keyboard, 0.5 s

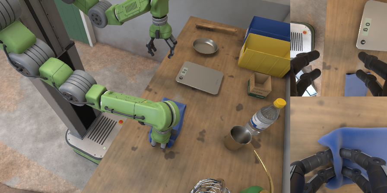R 65 711 301, 5 99 13, 34 -14 93, 3, tips 18 -11 144, 18 8 143, -18 11 143, -18 -9 144. L 77 563 666, 12 99 -6, 93 -14 -34, 66, tips 18 41 146, 18 -41 147, -18 -40 146, -18 41 146. Camera 1626, 0 81 59, 100 0 0

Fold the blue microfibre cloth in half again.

R> d2 r18 w4 x3 thumb 0 7 -5 index 0 -9 -7 middle 0 -9 -8 ring 0 9 -8
